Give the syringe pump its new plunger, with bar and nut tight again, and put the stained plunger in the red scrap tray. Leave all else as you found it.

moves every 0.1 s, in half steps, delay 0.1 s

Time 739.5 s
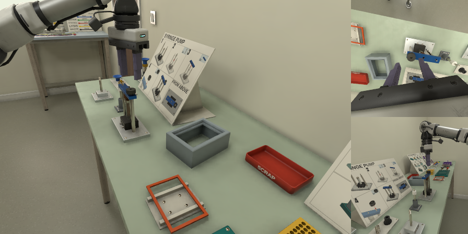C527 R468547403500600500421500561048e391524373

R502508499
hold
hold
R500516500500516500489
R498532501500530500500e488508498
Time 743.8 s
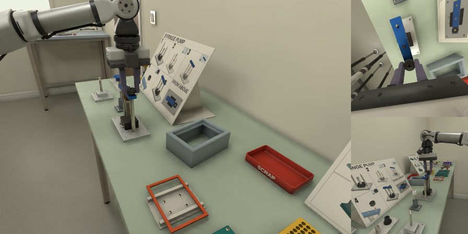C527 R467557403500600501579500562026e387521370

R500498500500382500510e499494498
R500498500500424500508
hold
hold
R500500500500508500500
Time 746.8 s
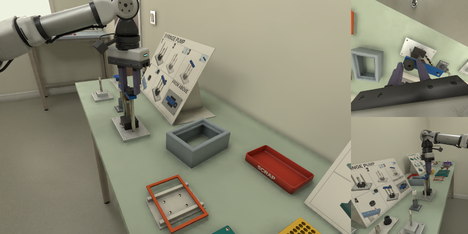C527 R467557403500600501422500562034e388529374

R500500500501530502500
R500500500
hold
hold
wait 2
R500500500500450500500e496480491
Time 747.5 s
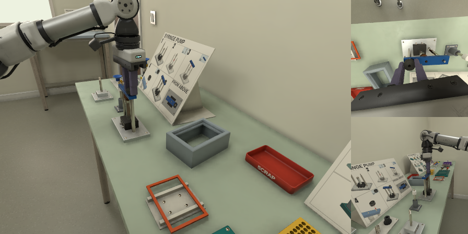C527 R467557403500600501438499578026e388530374

R500500500500400500500
R500500500500376500500
R500500500500374500500
R500500500502374499500
R500500500502376499500e497486493
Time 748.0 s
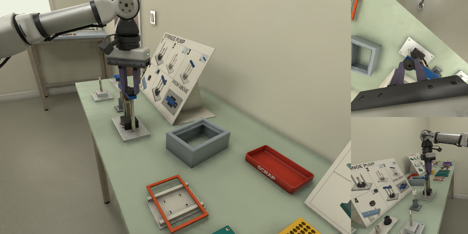C527 R467557403499600501400499500026e387521370

R500500500502376499500e497496497
R500500500501374497500e498504501
R500500500501374497500e497498499
R500500500501376497500e498502501
R500500500502376499500e497498499
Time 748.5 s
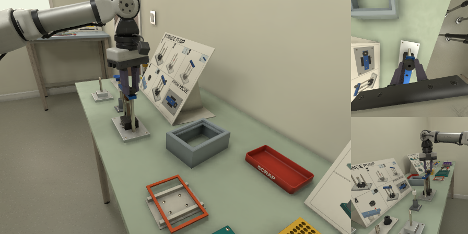C527 R467557403499600501457500410026e387521370

R500500500502374499500e497502499
R500500500502374499500e497498497
R500500500502374499500e498504501
R500500500502376499500e497498499
R500500500502376499500e500500500
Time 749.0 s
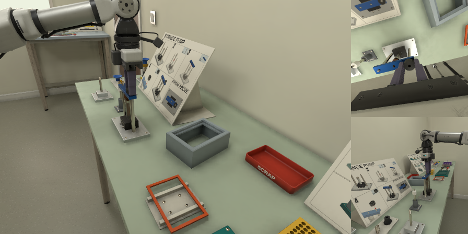C527 R467557403500600500570500429026e387521370

R500500500502374499500e500500500
R500500500502374499500e500502500
R500500500500374500500e500498500
R500500500500376500500e500498500
R500500500500376500500e500498500
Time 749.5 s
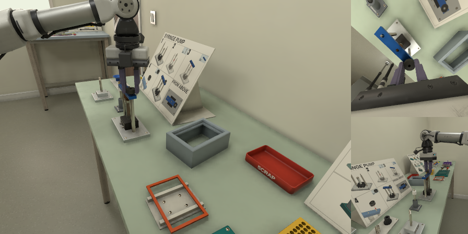C527 R467557403500600501597500522026e387521370

R500500500500374500500e500502500
R500500500500374500500e500502500
R500500500500382500510e500500500
R500500500500424500508
hold
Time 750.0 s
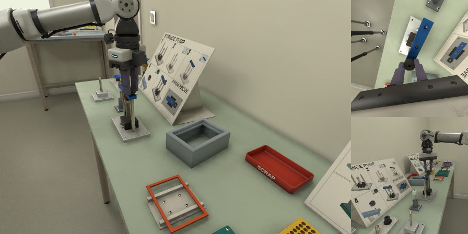C527 R467557403500600501528499596026e387521370

hold
hold
hold
R500500500502508499500
R500500500500550500500e502522510
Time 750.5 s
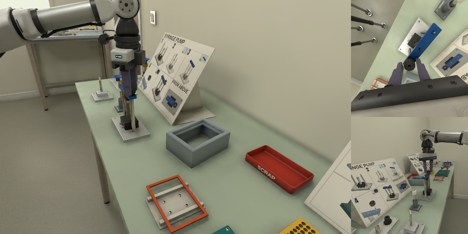C527 R467557403500600501525499597034e387521370

R500500500500594500500
R500500500500620500500
R500500500501624502500e502510506
R502500499501626502500e501504502
R500500500500624500500e498492496
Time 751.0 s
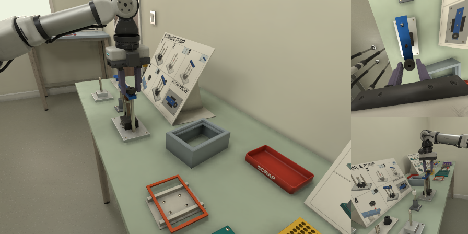C527 R467557403500600501594500533034e388526373

R500500500498624501500
R500500500500624500500e499496498
R502502499500626500500
R498500501500626500500e498492496
R500500500500626500500
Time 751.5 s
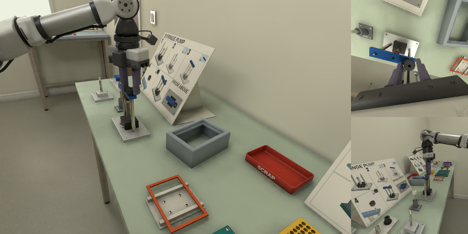C527 R467557403500600501562501422034e388526373

R498498501501624502500e499496498
R502500499500624500500e500500500
R500500500500624500500e498490496
R500500500500626500500e499498498
R500500500501626502500e503504503
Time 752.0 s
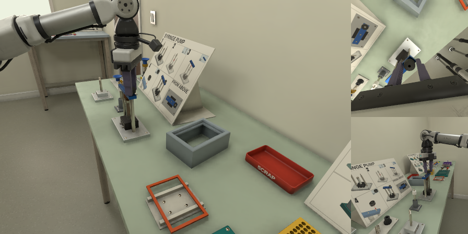C527 R467557403500600501467501406034e387525372

R500500500501626502500e503500501
R500500500498626501500e500498500
R500500500498624501500e499496498
R500500500500624500500
R500500500500624500500e499498498
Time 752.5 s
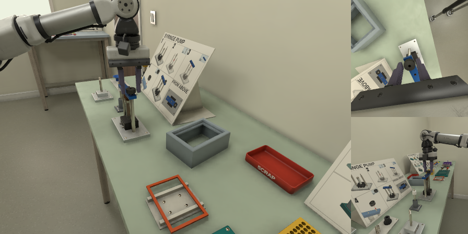C527 R467557403500600501401500489034e388526373

R500500500500626500500
R500500500501626502500e503500501
R500502500501618502466e499496498
R500500500501574502500
R500500500500528500500
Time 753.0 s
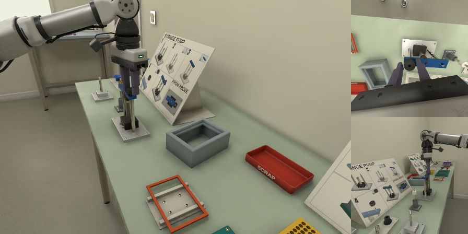C527 R467557403500600501436499577027e388526373

hold
R500500500
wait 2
R500500500500450500500
R500500500499402498500
R500500500499378498500
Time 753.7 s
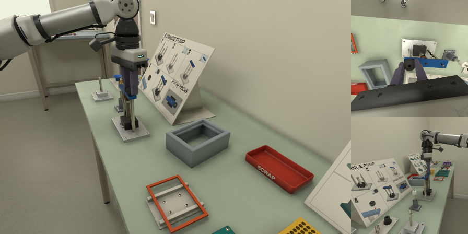C527 R467557403500600501415499553026e387524372

R500500500499376498500e498480490
R500500500499374498500e498488494
R500500500501374497500e498502501
R500498500502374499500e497500499
R500498500501376497500e498504501
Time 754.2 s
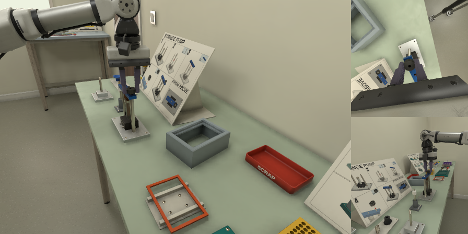C527 R467557403499600501415500447026e387521370

R500498500501376497500e497498499
R500498500501374497500e498502501
R500498500502374499500e498504501
R500500500502374499500e498504501
R500500500502376499500e497498497
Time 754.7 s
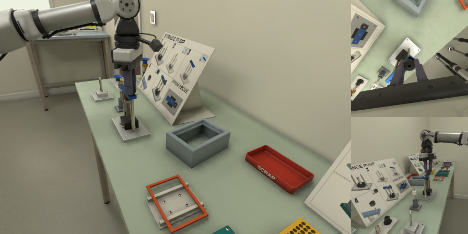C527 R468557403499600500511500401026e387521371

R500500500502376499500e497498497
R500498500502374499500e497500499
R500498500502374499500e497500499
R500500500502374499500e499498498
R500500500502376499500e500500500
